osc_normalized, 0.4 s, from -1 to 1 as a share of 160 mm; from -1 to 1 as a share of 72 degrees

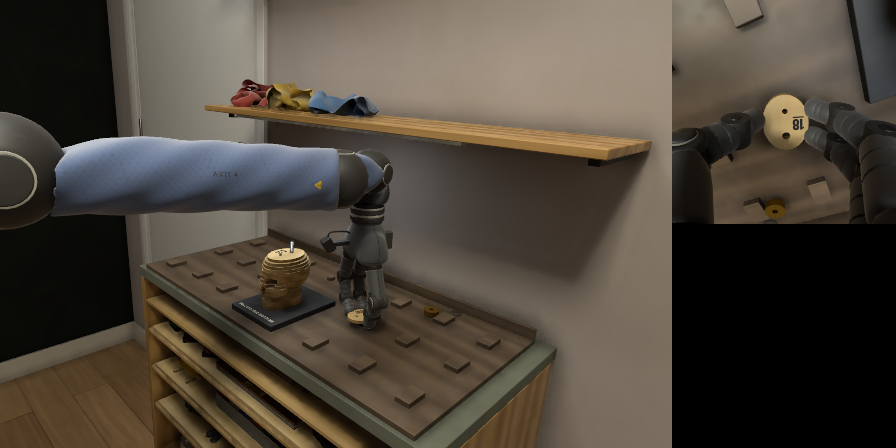R 929 -601 38, 2 0 -100, 64 77 1, 39, tips 0 -30 176, 15 29 178, -15 32 178. Base. Camera 199 -953 441, 83 48 -28, 51 -86 4

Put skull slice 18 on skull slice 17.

[-0.226, 0.092, 0.123, 0.001, -0.001, 0.036, 0.68, 0.000, 0.000, 0.000, 0.000, 0.000, 0.000, 0.000, 0.000, 0.000, 0.000, 0.000, 0.000]
